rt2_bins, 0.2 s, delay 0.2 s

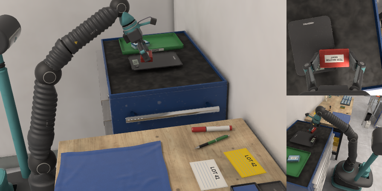R 561 61 1033, 42 -6 -91, -13 -99 1, 79. Camera 361 -1412 1605, 10 88 -45, 99 -15 -6

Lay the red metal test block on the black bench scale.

0 139 144 124 127 129 135 70
